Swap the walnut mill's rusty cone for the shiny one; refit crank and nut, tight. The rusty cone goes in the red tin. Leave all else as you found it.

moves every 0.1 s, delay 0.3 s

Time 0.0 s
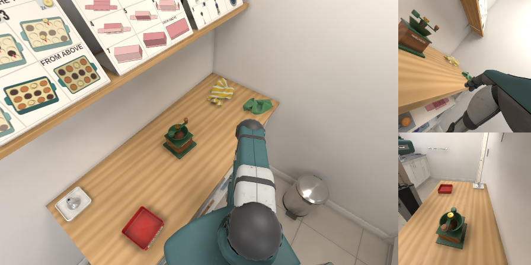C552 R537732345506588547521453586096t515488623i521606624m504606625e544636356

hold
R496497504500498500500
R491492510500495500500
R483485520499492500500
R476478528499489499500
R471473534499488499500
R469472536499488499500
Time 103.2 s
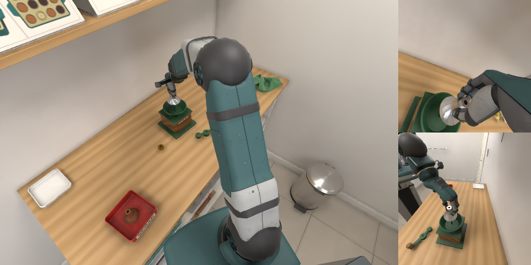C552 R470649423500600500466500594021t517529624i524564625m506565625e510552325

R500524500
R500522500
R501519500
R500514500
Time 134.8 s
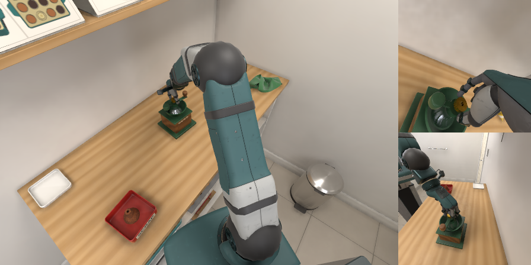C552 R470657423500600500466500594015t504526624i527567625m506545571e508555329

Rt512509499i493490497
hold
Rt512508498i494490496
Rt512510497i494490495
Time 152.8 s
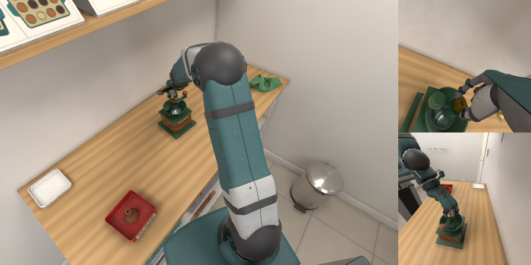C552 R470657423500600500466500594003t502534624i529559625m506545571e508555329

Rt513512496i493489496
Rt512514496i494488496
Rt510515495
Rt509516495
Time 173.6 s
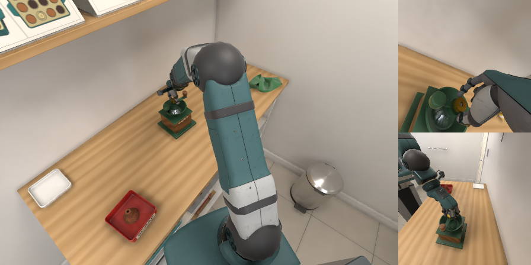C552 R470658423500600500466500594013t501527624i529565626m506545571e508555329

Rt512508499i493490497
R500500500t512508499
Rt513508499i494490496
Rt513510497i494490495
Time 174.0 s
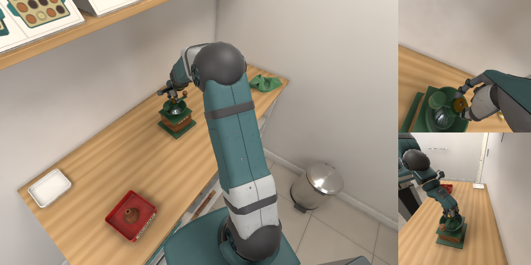C552 R470658423500600500466500594002t501535624i529559625m506545571e508555329

Rt513510496i493490495
Rt513512496i493489495
Rt513513496i494488496
Ri496487496
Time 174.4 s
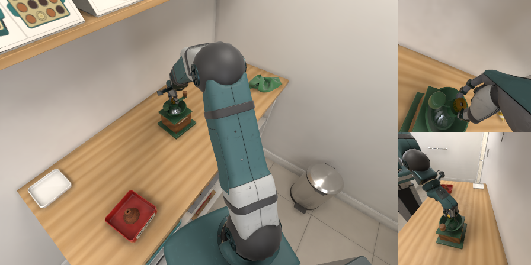C552 R470658423500600500466500594007t505531624i525562625m506545571e508555329

Rt510515495
Rt505499500i497501500
Rt505496500i498504500
Rt504496500i498505500
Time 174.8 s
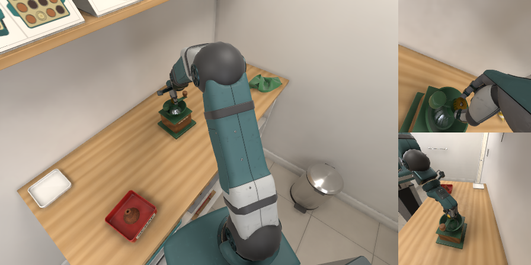C552 R470658423500600500465500594011t512528624i517564626m506545571e508555329

Rt498497499i503503499
Rt489500499i510500499
Rt484505500i515495500
Rt485508500i514493500
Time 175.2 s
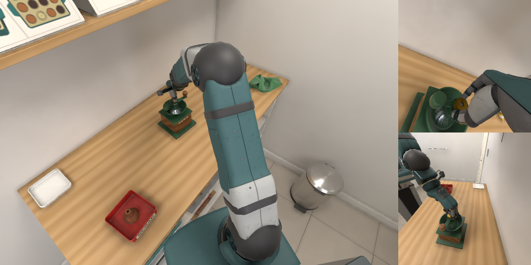C552 R470658423500600500466500594017t517524624i515569626m507545571e508555329

Rt493509500i506492500
Rt503512499i498489498
Rt510514498i493486496
Rt513509500i493489497
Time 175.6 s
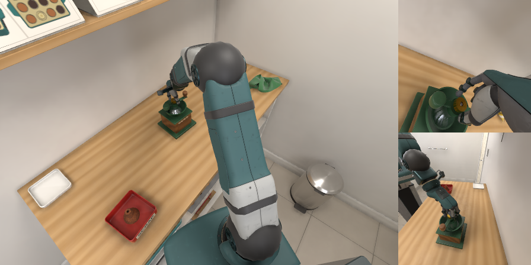C552 R470658423500600500466500594012t501527624i530565625m506545571e508555329

R500500500t512508499
Ri493490496
Rt512509497i493490495
Rt513510497i493490495
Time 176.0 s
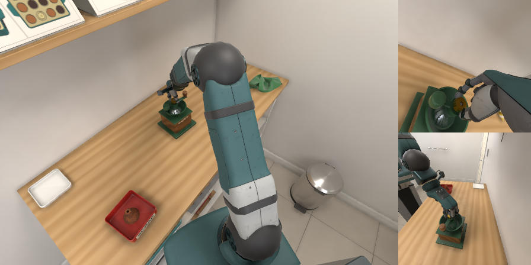C552 R470658423500600500466500594003t503534624i529559625m506545571e508555329

Rt515510497i493490496
Rt515511497i493489496
Rt515513496
Rt514514496
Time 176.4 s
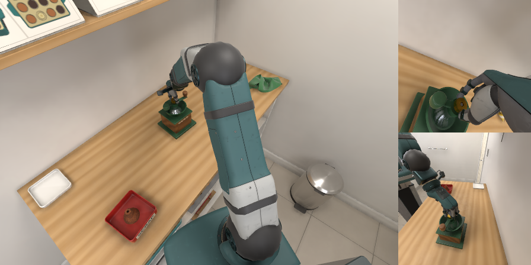C552 R470658423500600500465500594006t503532623i524561625m506545571e508555329

Rt510514496i499487496
Rt509509498i499492498
Rt509500499i498501499
Rt509495500i497506500
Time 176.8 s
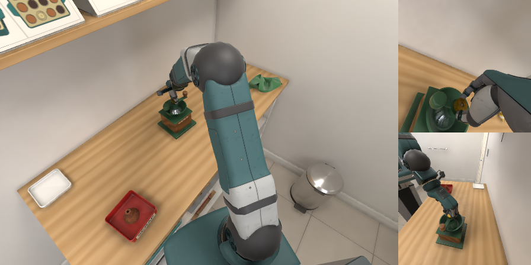C552 R470658423500600500465500594011t509528624i518563625m506545571e508555329

hold
Rt502498500i499503500
Rt499499500
Ri501500499
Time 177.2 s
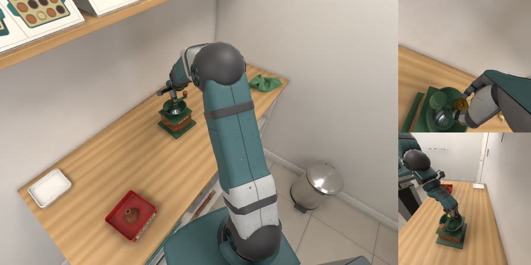C552 R470658423500600500465500594016t516525624i515568625m506545571e508555329

Rt501500500i500500501
Rt499500500i500501500m500500502
Rt499500501
Rt498498501i500502500
R500495500t499489500i500511500m500500501
R500486500t499494500i500506500m500499501
R501476498t500489500i500510500
R502469494501500501500t500496500i500504500m500499501
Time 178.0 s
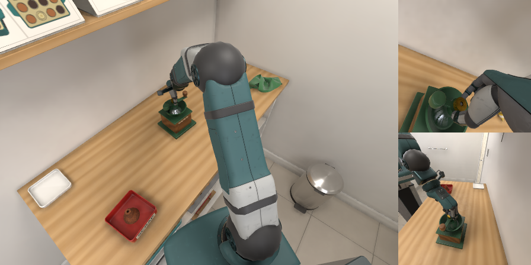C552 R470658423500600500466500594020t516523624i515571625m507544573e508555329

R507469484505500502500t500489500i500511500
R512473469510500504500t500492500i500506500
R517479457514500505500t500490500i500510500
R519482452515500506500t500491500i500509500
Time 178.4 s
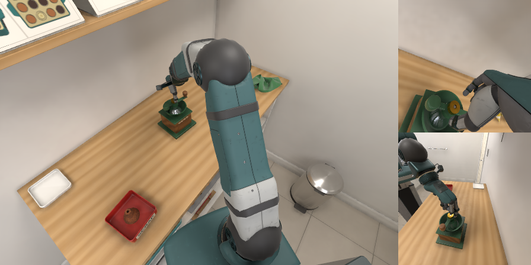C552 R470651423500600501466499594034t515513624i515581626m507544574e510551325

R519485452515500505500t500489500i500511500
R518486454515500505500t500491499i500509499
R515489461512500505500t501490498i501508498
R511492470509500504500
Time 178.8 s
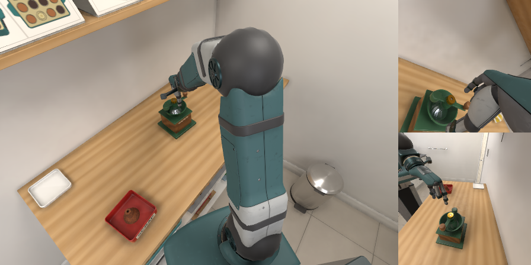C552 R476640408493598519467480592052t515501625i515593626m507543574e516539308

R507495483505500502500
R503498493
R501500499500500500500
hold
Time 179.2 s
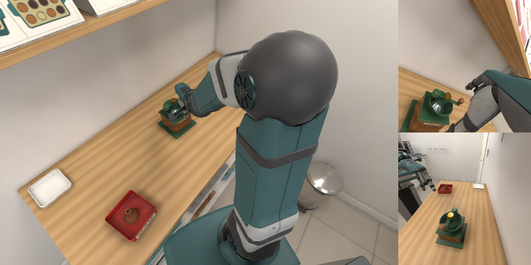C552 R482635392487592537469461587068t515489623i515601625m507543574e522534292

hold
hold
hold
hold
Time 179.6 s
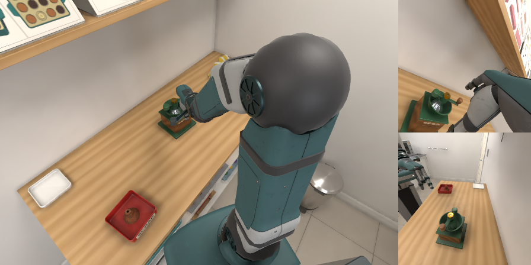C552 R483634390486591539469459586070t515487623i516602625m507543574e523533290

hold
hold
hold
hold
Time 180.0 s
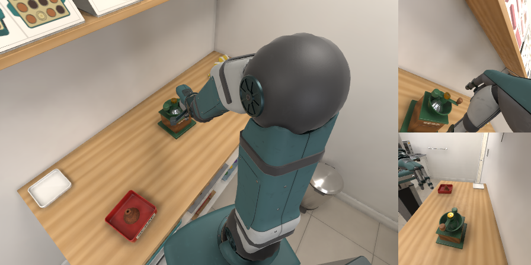C552 R483634390486591538469459586070t515487623i516602625m507543574e523533290

hold
hold
hold
hold
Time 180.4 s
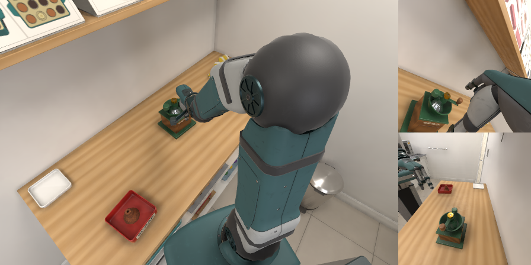C552 R483634390486591538469459586070t515487623i516602625m507543574e523533290

done
